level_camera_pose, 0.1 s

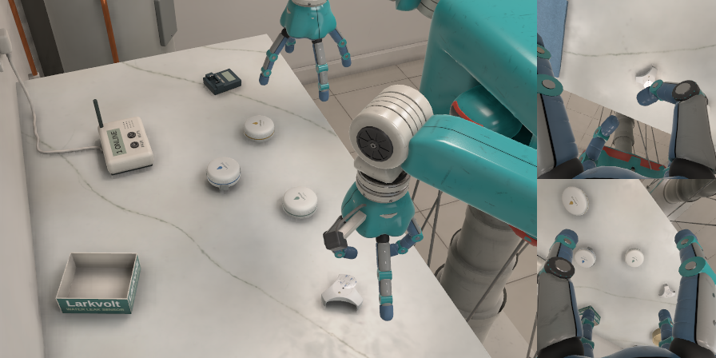R 59 558 832, 0 100 0, 34 0 -94, 126, tips 0 -73 123, 72 0 123, 0 72 123, -72 0 123. L 129 614 491, 1 100 0, -100 1 -6, 32, tips 0 24 111, 96 0 108, 0 -22 112, -96 0 108. Camera 811, 0 70 72, 100 0 0
R515640458500600500534500406126t500500500i500500500m500500500r500500500 L532653373501600500400501494032t500500500i500500500m500500500r500500500

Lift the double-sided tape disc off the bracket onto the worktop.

L533657375501600499403501477032t500498500i499500500m500500499r501500500
